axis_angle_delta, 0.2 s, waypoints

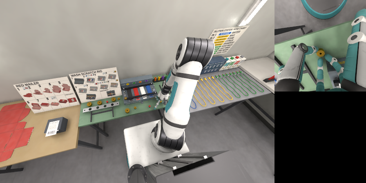R 403 -180 23, 0 1 -100, 95 32 0, 30, tips 0 -23 146, 113 -37 129, 13 19 146, -14 19 146, -113 -37 129. Base. Head -14 54. Camera 12 168 837, 56 -14 -81, -25 -97 0

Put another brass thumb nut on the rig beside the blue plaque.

position: 0.0 0.0 -0.4; rotation: -0.51 -0.85 -0.14 0.1; gripper: 3.0; thumb: 0.0 0.0 0.0; index: 0.0 0.0 0.0; middle: 0.0 0.0 0.0; ring: 0.0 0.0 0.0; little: 0.0 0.0 0.0
base: 0.0 0.0 0.0
